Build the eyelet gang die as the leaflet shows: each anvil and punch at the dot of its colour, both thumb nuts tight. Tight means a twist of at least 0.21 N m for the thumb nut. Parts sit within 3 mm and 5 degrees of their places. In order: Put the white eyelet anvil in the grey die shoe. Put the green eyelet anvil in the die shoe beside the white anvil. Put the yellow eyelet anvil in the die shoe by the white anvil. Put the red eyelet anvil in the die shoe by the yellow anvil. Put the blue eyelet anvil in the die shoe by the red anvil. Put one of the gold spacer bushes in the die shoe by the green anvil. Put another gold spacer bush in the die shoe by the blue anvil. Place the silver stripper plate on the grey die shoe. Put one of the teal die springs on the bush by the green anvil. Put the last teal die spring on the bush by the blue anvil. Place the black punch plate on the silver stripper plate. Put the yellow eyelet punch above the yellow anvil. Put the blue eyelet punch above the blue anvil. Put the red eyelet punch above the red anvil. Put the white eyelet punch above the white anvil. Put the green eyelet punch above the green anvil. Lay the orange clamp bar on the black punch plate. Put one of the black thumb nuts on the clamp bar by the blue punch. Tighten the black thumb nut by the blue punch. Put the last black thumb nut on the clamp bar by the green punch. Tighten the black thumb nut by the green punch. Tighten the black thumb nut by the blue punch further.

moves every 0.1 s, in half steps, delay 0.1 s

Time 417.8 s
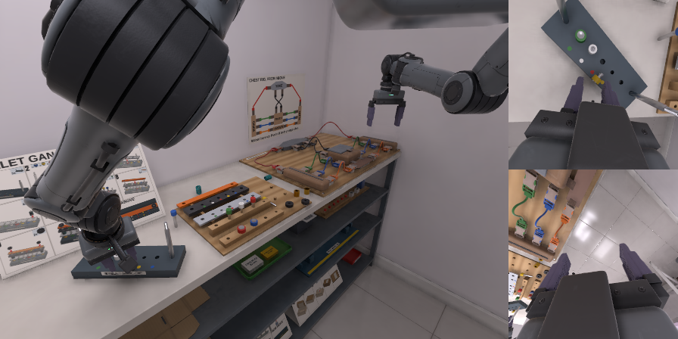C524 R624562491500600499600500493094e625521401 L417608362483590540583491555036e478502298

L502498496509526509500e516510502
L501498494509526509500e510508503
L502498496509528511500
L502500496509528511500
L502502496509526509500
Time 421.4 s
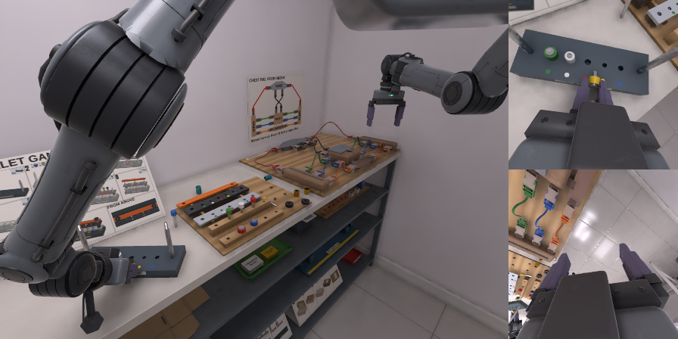C524 R623562491500600499600500493094e625522401 L418618365499571571600500501018e467508310

L504470502486500499500
L502464502478500500500
L502468504474500500500
L503480506472500501500
L503494506470500499500
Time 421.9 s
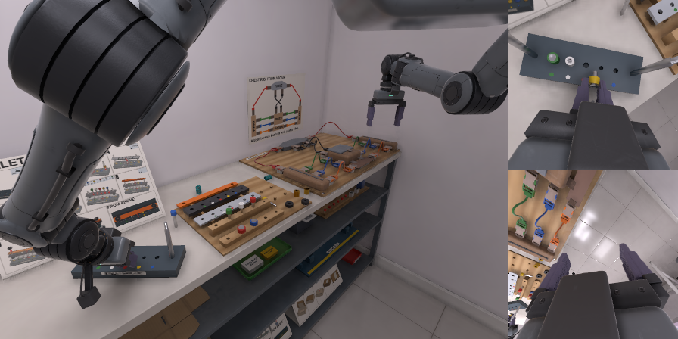C524 R623562491500600499600500493094e625522401 L419610365499583556600500501018e470502303

L503500508470500499500
L503500508470502501500
L505500506470502501500
L505498508470500499500
L503496508470500499500e472504525
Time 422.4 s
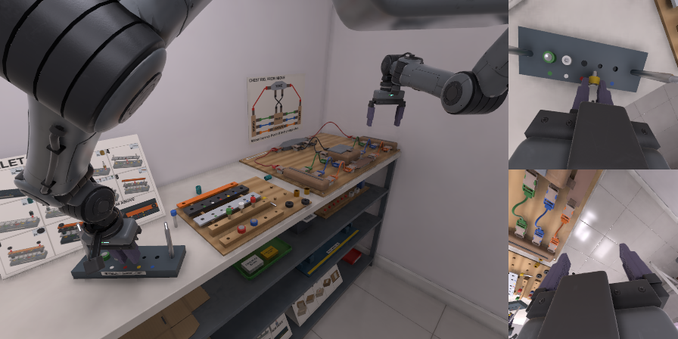C524 R623562491500600499600500493094e625522401 L420610367500595530600500500018e465500304

L503496508470500499500
L505498506468500501500
L505498506468500501500
L505496506470500499500
L505494506470500499500
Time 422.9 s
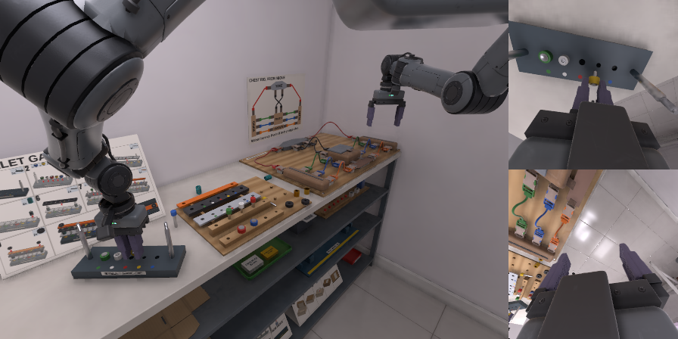C524 R623562491500600499600500493094e625521401 L421609369500600502600500500018e456501312

L503496506470500501500
L503496508470500501500
L503494506468500499500
L503492508468500499500e461510580
L503494508470500499500e460502586
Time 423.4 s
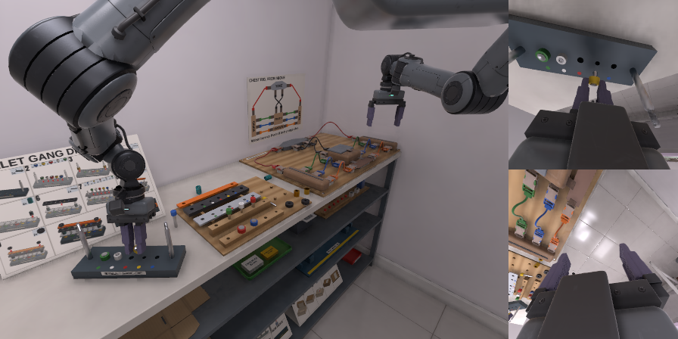C524 R623562491500600499600500493094e625521401 L422608370499596473600501500018e447504327

L505494510470500499500e459494592
L507494509472500499500e453478599
L505494508472500499500e452466605
L502496504474500500500e466470604
L502498504476500500500e483480596
